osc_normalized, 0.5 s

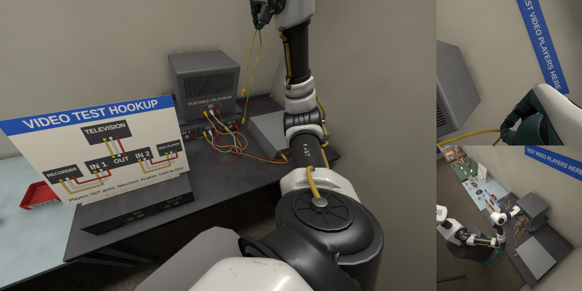R 468 -520 539, 45 -50 -74, 88 13 46, 0, tips 13 39 123, 18 46 124, 7 45 62, -10 43 56, -22 42 51. Base. Head -38 45. Camera 81 -56 618, 51 -43 -74, -62 -79 3

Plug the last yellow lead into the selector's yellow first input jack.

[0.000, 0.000, 0.000, 0.000, 0.000, 0.000, 1.00, 0.000, 0.000, 0.000, 0.000, 0.000, 0.000, 0.000, 0.000, 0.000, 0.000, 0.000, 0.000, 0.000, 0.000, 0.000, 0.000, 0.000, 0.000, 0.000, 0.000]
